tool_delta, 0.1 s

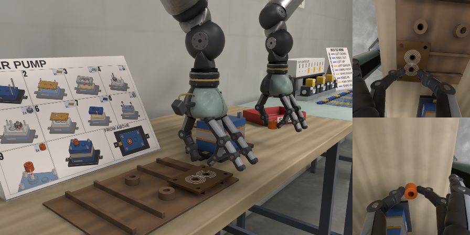R 294 221 939, -1 100 0, 74 1 -67, 22, tips 0 -22 145, 23 85 142, 0 18 146, -23 85 142. L 54 220 630, -1 100 0, -74 0 67, 23, tips 0 21 145, 23 -103 129, 0 -20 146, -23 -103 129. Base. Camera 287, 0 21 98, 100 1 0

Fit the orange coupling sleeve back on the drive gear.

R496497456499501500485t500510496i500497501m500485494r500499500 L500500500500500500499t500500500i500500500m500500500r500499500 B500500500
